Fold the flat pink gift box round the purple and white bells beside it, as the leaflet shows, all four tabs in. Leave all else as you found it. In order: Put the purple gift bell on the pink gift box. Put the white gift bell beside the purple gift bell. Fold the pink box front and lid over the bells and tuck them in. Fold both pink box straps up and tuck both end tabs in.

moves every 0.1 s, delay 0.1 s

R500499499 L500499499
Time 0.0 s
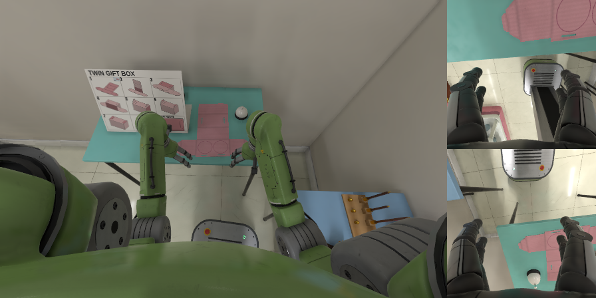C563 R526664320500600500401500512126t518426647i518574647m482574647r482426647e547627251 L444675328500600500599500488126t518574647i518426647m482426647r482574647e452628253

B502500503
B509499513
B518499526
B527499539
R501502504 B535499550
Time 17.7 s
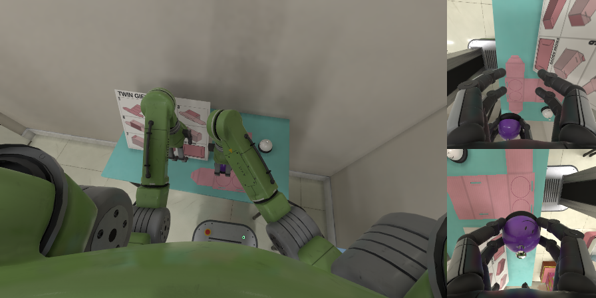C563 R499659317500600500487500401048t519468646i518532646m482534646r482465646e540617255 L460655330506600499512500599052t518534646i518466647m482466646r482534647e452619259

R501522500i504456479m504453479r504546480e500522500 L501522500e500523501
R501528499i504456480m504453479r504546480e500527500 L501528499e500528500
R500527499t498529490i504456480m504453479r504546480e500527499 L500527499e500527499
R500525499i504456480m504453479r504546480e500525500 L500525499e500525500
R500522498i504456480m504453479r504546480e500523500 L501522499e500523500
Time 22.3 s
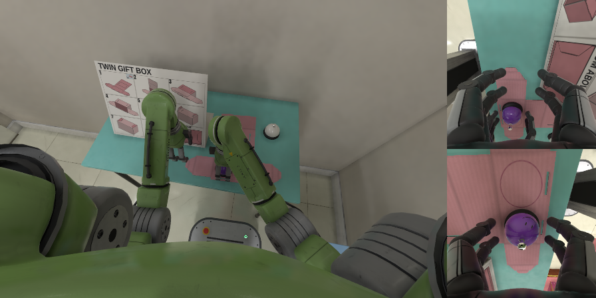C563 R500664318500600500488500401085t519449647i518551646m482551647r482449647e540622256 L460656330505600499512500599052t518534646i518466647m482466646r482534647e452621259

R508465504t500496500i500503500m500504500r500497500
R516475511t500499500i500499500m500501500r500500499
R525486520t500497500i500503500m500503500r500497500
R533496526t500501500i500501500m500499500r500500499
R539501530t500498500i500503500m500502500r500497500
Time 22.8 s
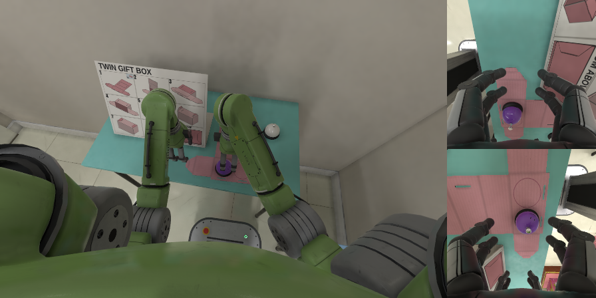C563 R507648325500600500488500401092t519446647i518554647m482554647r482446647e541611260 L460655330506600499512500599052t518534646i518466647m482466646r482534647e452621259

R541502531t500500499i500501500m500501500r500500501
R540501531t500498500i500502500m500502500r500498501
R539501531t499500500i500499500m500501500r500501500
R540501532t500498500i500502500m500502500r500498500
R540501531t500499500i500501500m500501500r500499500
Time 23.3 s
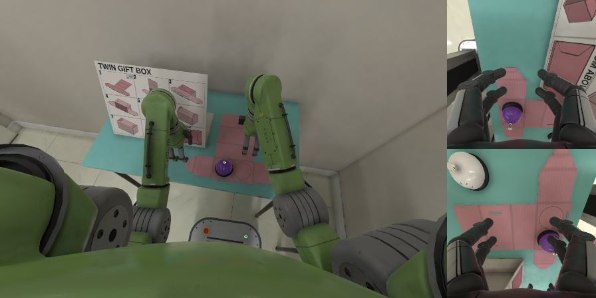C563 R526649339500600499489499401094t519445647i518555647m482555647r482445647e543610268 L460655330506600499512500599052t518534646i518466647m482466646r482534647e452621259

R540501531t500498500i500502500m500502500r500498500
R540502531t500499500i500501500m500501500
R540502531t500499500i500501500m500502500r500498500
R540501532i500501500m500501500
R530500524
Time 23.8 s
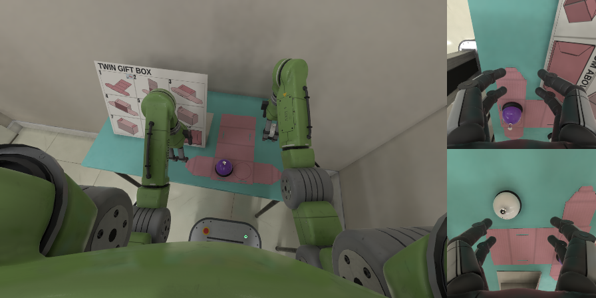C563 R548651357500600499489499401098t518443647i518557647m482557647r482443647e550606285 L460655330505600499512500599052t518534646i518466647m482466646r482534647e452621259

R514500511
hold
R499499498
hold
hold
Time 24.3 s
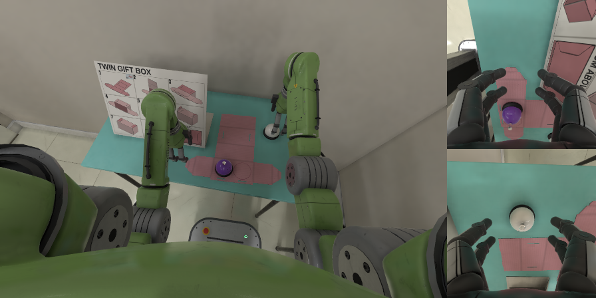C563 R554651362500600500488500401098t518443647i518557647m482557647r482442647e551606287 L460655330505600499512500599052t518534646i518466647m482466646r482534647e452621258

hold
R499499500
R499499500
hold
hold
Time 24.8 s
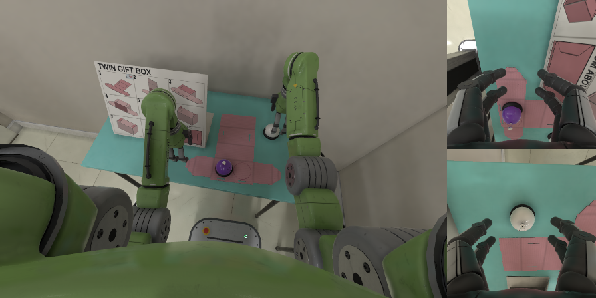C563 R554651362500600500488500401098t518443647i518557647m482557647r482442647e551606287 L460655330505600499512500599052t518534646i518466647m482466646r482534647e452621258

R500515498t500501500e500505498
R501530498t500503500i500498500m500498500r500501500e500513496
R501536498t500504500i500496500m500496500r500503500e500516496
R501530499t500511501i500484501m500485501r500515501
R500526499t500502500i500497500m500497500r500503500
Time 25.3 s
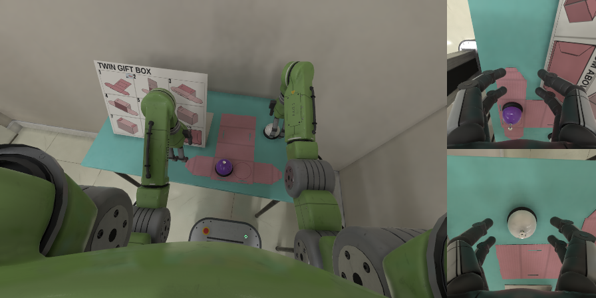C563 R554660362500600500489500401094t518445647i518555647m482556647r482443647e551609286 L460655330505600499512500599052t518534646i518466647m482466646r482534647e452620259

R500523498t500503500i500493500m500493500r500506500
R500514498t500497499i500505499m500504499r500497499
hold
hold
Rt500504500i500497500m500497500r500502500
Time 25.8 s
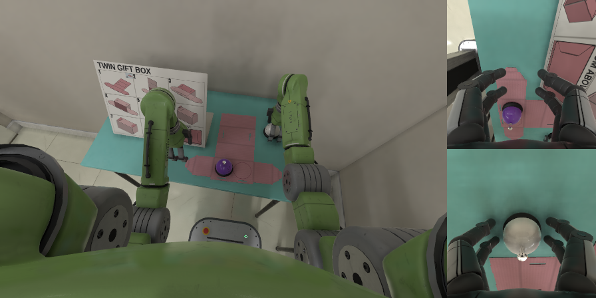C563 R554669362500600500488500401087t518448646i518551647m482551647r482449647e551613285 L460655330505600499512500599052t518534646i518466647m482466646r482534647e452620258

Rt500507500i500495500m500495500r500505500
Ri500495500m500495500
Ri500496500m500496500r500505500
Rr500503500
Rt500496500m500499500r500501500
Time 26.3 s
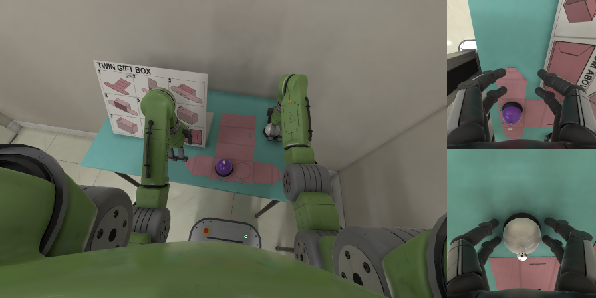C563 R554669362500600500488500401075t518455646i518546646m482545647r482455647e551613285 L460655330505600499512500599052t518534646i518466647m482466646r482534647e452620258

Rt500504500i500489499m500489499r500510499
Rt500501500i500499500m500499500r500501500
Rt500507500i500491500m500491500r500509500
Rt500519497i500476495m500476495r500525495
Rt500532492i500458486m500458486r500543486
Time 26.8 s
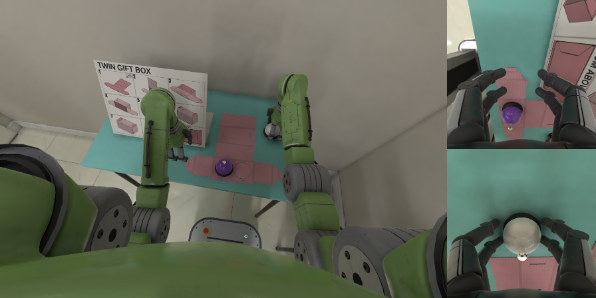C563 R554669362500600500488500401063t518459646i518538646m482538646r482462647e551613285 L460655330505600499512500599052t518534646i518466647m482466646r482534647e452620258

Rt500529491i500460484m500457483r500544483
Rt500503500i500494500m500492499r500509499
Rt499517497i500475494m500473494r500528493
Rt499530490i500458482m500456482r500546482
Rt499534487i500452477m500450477r500552477
hold
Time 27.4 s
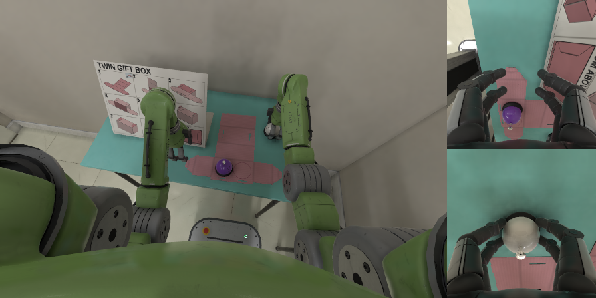C563 R554669362500600500488500401046t519468646i518530646m482534646r482464646e551613285 L460655330505600499512500599052t518534646i518466647m482466646r482534647e452620259

Ri500454478m500451478r500550478
Rt499531488i500455478m500453479r500549479
Rt499531489i500456480m500453480r500548480
hold
R499498499
R497486495t499530489i500457480m500455481r500547481
R494473490
R488471480r500546481
R483478470t499529490i500457481r500547481
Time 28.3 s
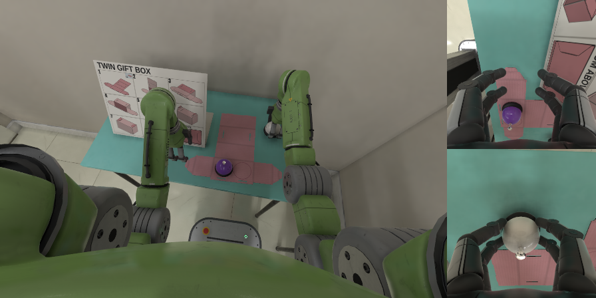C563 R551661358500600501488501401046t519469645i518530646m482534646r482464646e550611281 L460655330505600499512500599052t518534646i518466647m482466646r482534647e452620258

R477489458
R472498450
R470504445
R469504443i500458481r500546482
R467505441
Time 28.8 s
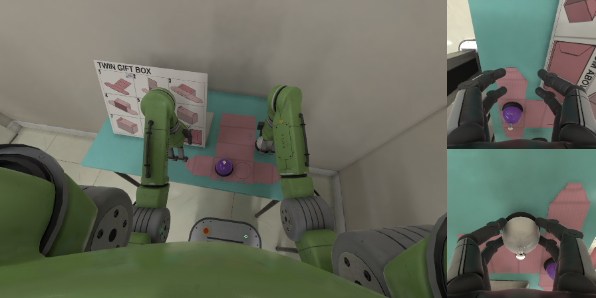C563 R538659334500600501488501401045t519469645i518530646m482534646r482464646e547616259 L460655330506600499512500599052t518534646i518466647m482466646r482534647e452620259

R465505443
R463507458
R462508476498501501500t499528490m500456482r500545482
R474506490
R489502496
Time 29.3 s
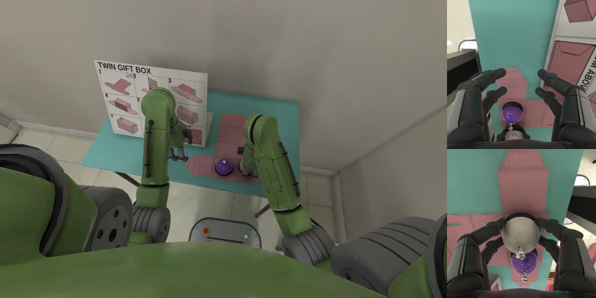C563 R521663316500600500488500401045t519469645i518530646m482534646r482464646e547619246 L460655330505600499512500599052t518534646i518466647m482466646r482534647e452620259

hold
hold
hold
hold
hold
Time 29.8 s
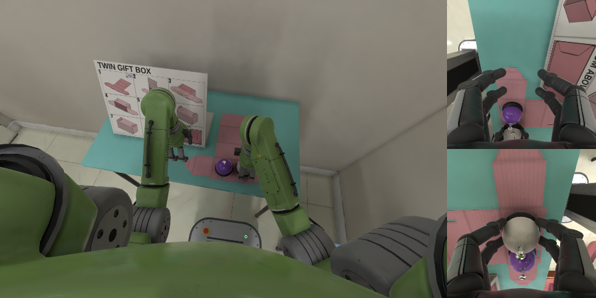C563 R520663316500600500488500401045t519469645i518530646m482534646r482464646e547619246 L460655330505600499512500599052t518534646i518466647m482466646r482534647e452620259

Ri501459482m501456482r501545483
R501499499
R501499499
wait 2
R498505499
R496511500
R496513500
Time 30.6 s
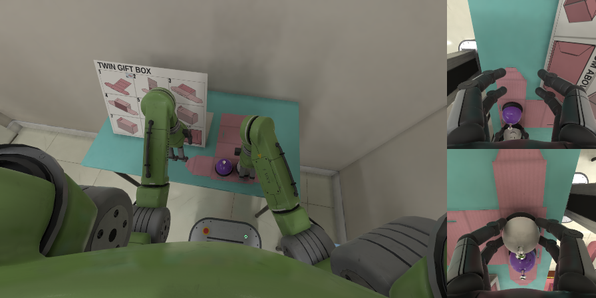C563 R520664316500600500488500401045t519469645i518530646m482534646r482464646e547620246 L460655330505600499512500599052t518534646i518466647m482466646r482534647e452620259

R498511499t499521494i501468488m501466489r501535489
R499506499t500507499i500488498m500488498r500513498
Rt500499500i500501500m500501500r500499500
Rt500499500i500501500m500501500r500499500
Rt500499500i500501500m500501500r500499500
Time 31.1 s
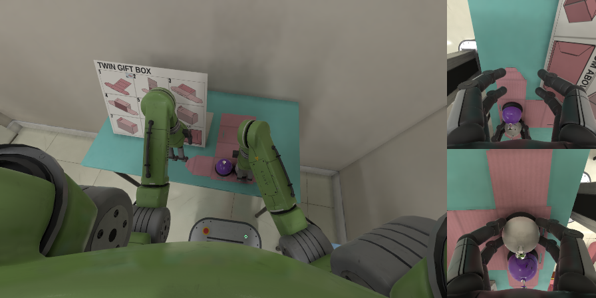C563 R519668316500600500488500401051t520466646i518533646m482537646r482461646e547622246 L460655330505600499512500599052t518534646i518466647m482466646r482534647e452620259

Rt500498500i500501500m500501500r500499500
Rt500497500i500503500m500503500r500497500
Rt499497500m500503500r500497500
hold
Rt500498500i500504500m500501500r500501500
Rt500496500i500505500m500501500r500500501
R500498499t500491500i500510500m500507500r500494500
R500497499t500488501i500512500m500511500r500491500
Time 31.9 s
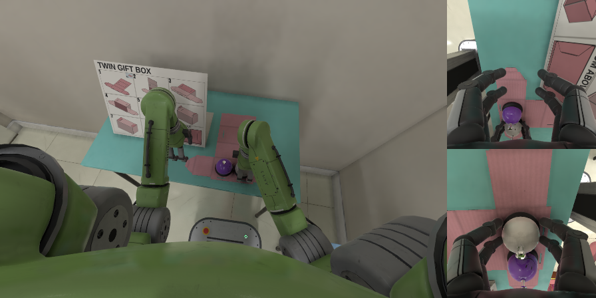C563 R519668316500600500488500401066t519459646i518540646m482541646r482457647e547622246 L460655330505600499512500599052t518534646i518466647m482466646r482534647e452620259

Rm500509500
hold
hold
hold
R500483499t499498500i500503500m500502500r500498500 L513495499
R500467499i500502500e499493502 L525490500e502487502
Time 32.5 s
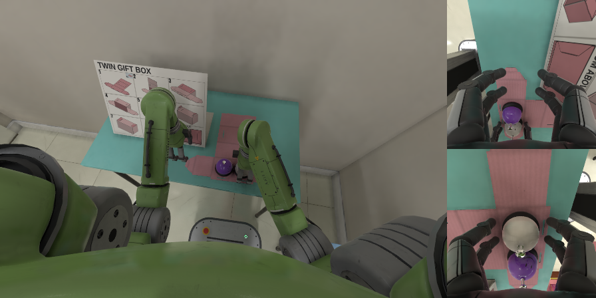C563 R519667316500600500488499401084t519450647i518549646m482550646r482450647e547621246 L460655330505600499512500599052t518534646i518466647m482466646r482534647e452619259

R501459499t500497500i500504500m500503500r500497500 L532486501
R503462500t500499500i500502500m500502500r500498500 L533486501t500501500i500499500m500499500r500501500
R508469503t500498500i500503500m500503500r500497500 L533488501
R515477506500500502500m500502500r500498500 L534489501t500503500i500497500m500497500r500503500
R523486509500500504500 L535492502500500501500t500505500i500495500m500496500r500505500
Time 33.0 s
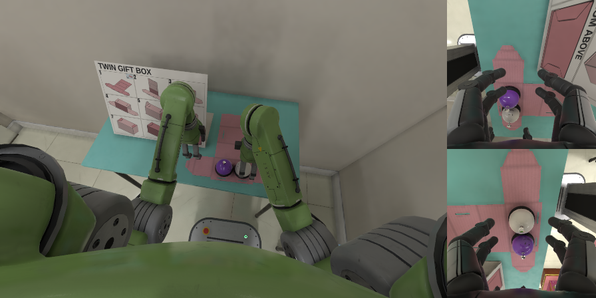C563 R521650317499600500488500401091t518447647i518554646m482553646r482447647e547613249 L476649331505600499512500599054t518535646i518465647m482465646r482535647e454613263

R528492512501500505500 L536493503t500503500i500497500m500498500r500503500
R530497514501500504500 L538495505501500502500t500506500i500493500m500493500r500507500
R528499514501500504500 L538496507501500502500t500502500i500497500m500497500r500503500
R522499515501500504500 L537497512501500502500t500507500i500493500m500492500r500507500
R517500516501500504500 L534498517501500501500t500502500i500498500m500498500r500502500
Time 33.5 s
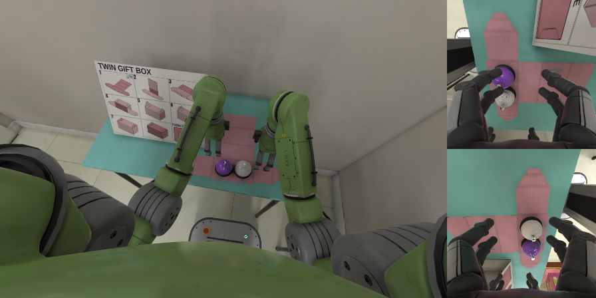C563 R534647323492600501488500401092t518446647i518554646m482554646r482446647e548612251 L493647334501600500512500599066t518541646i518459647m482459646r482541647e460610269

R512500518501500503500 L530500525t500507500i500493500m500493500r500507500
R508500519501500502500 L527502531t500502500i500497500m500498500r500503500
R504501519500500502500 L524504538t500507500i500493500m500493500r500507500
R501501519501500503500t500499500m500501500r500499500 L521505543t500502500i500498500m500497500r500502500e521491538
R498501517501500503500 L518506547502500499500t500507500i500493500m500493500r500507500e519489536
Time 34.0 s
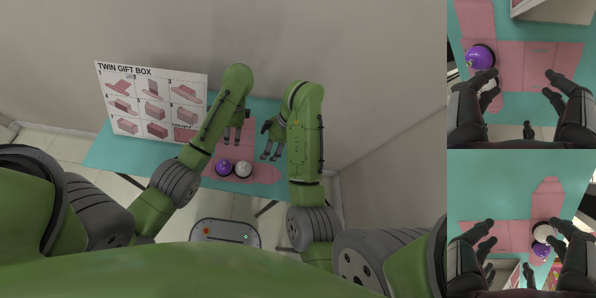C563 R539648333486599501488499401092t518446647i518554646m482554646r482446647e549612259 L509648348499600499512501599079t518548647i518453647m482453647r482547647e471608285

R495501515501500502500t500498500i500502500m500502500r500498500 L515508549504500499500t500502500i500498500m500498500r500502500
R491501513t500497500i500504500m500503500r500497500 L511510550507500499500t500506500i500493500m500493500r500507500
R488501511i500502500e497497510 L506509547509500498500t500508500i500491500m500491500r500509500
R486502510t500495500i500505500m500505500r500495500 L502506530508500498500
R486502508 L499502511
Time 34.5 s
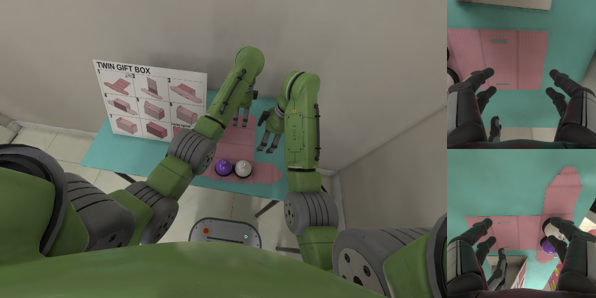C563 R535647341483599501488499401098t518443647i518557646m482557647r482443647e548610267 L516651374500600506512494599100t518558647i518442647m482442647r482558647e479603303

R490500504
L498500499
hold
hold
hold
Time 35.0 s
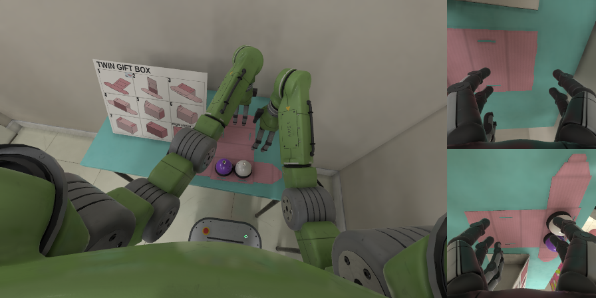C563 R532648343483598502488500401106t518439647i518561646m482560647r482440647e548611269 L516652375501600509512491599105t518560647i518440647m482440647r482560647e479604303

hold
L498499499
hold
hold
hold
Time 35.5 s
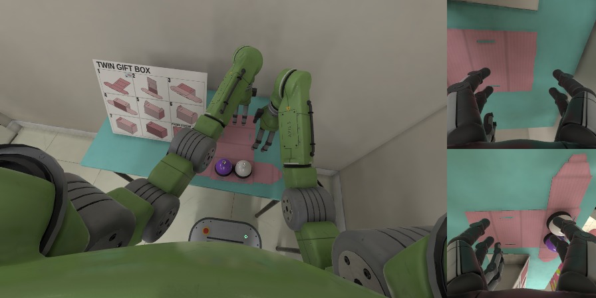C563 R532648343483598502488500401106t518439647i518561646m482560647r482440647e548611269 L516652375501600509512491599105t518560647i518440647m482440647r482560647e479604303

Lt500501500i500499500m500499500r500501500
Lt500504500i500496500m500496500r500504500
Lt500509500i500491500m500491500r500509500
Lt500511500i500489500m500489500r500511500
Lt500509500i500491500m500491500r500509500
hold
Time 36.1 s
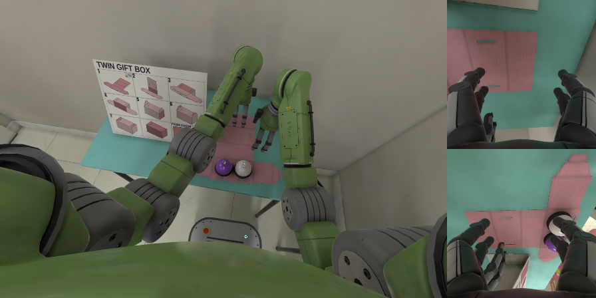C563 R532648343483598502488500401106t518439647i518561646m482560647r482440647e547611269 L516652375501600509512491599126t518571647i518429647m482429647r482571647e479604303

hold
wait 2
Rt500499500i500501500m500501500r500499500
Rt500496500i500504500m500504500r500496500
Rt500492500i500509500m500509500r500491500
Rt500490500i500511500m500511500r500489500
